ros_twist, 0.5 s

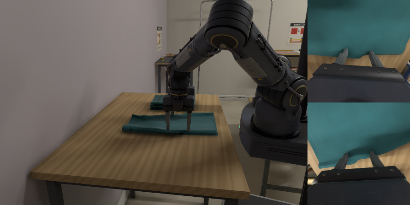R 426 72 25, -1 0 -100, 97 23 -1, 67. L 391 227 27, 0 0 -100, -97 -23 0, 66. Base. Camera 146 1020 381, 38 -88 -30, -92 -39 -2

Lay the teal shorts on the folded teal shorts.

right_twist: {linear: {x: 0.001, y: 0.001, z: -0.016}, angular: {x: 0.00, y: -0.01, z: 0.00}}
right_gripper: {position: 0.066}
left_twist: {linear: {x: 0.000, y: 0.001, z: -0.013}, angular: {x: 0.00, y: 0.00, z: 0.00}}
left_gripper: {position: 0.066}
cmd_vel: {linear: {x: 0.000, y: 0.000}, angular: {z: 0.000}}
